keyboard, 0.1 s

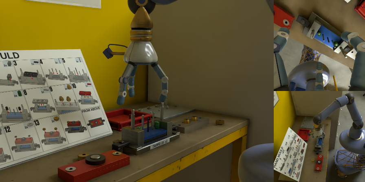R 9 151 832, -1 100 0, 62 1 78, 118, tips 0 -78 147, 53 31 147, -53 31 147. Base. Camera 295, 0 16 99, 100 -1 0

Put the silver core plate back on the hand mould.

> d14 w16 q7 z2 thumb 0 2 0
